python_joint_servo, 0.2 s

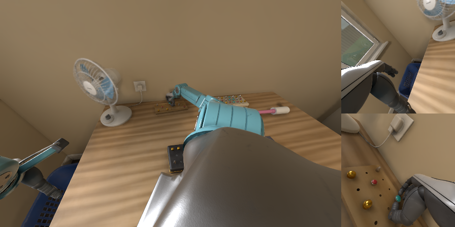R joints 7 59 18 55 59 -42 -4, 403 -751 10, 5 -4 -100, 80 -59 6, 12, tips 17 28 106, 17 67 108, 7 43 74. L joints 79 2 -66 107 33 -115 78, 471 -42 225, 0 0 -100, -100 0 0, 96, tips 15 12 123, 21 -106 124, 4 -106 125. Torso joints 252. Base. Head -68 42. Camera 122 -77 563, 28 -69 -67, -93 -38 0
right.servo_j([0.124, 1.026, 0.307, 0.953, 1.034, -0.734, -0.063])
right.gripper.move(0.012)
right.move_thumb(0.017, 0.028, 0.106)
right.move_index(0.017, 0.067, 0.108)
right.move_middle(0.007, 0.043, 0.074)
left.servo_j([1.379, 0.038, -1.157, 1.868, 0.584, -2.010, 1.363])
left.gripper.move(0.096)
left.move_thumb(0.015, 0.012, 0.123)
left.move_index(0.021, -0.106, 0.124)
left.move_middle(0.004, -0.106, 0.125)
torso.move(0.252)
base.move(0.000, 0.000, 0.000)
head.move(-1.182, 0.730)

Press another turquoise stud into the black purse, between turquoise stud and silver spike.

right.servo_j([0.127, 1.025, 0.305, 0.950, 1.035, -0.732, -0.066])
right.gripper.move(0.008)
right.move_thumb(0.017, 0.032, 0.106)
right.move_index(0.017, 0.062, 0.108)
right.move_middle(0.007, 0.044, 0.073)
left.servo_j([1.379, 0.037, -1.158, 1.867, 0.584, -2.010, 1.363])
head.move(-1.180, 0.731)
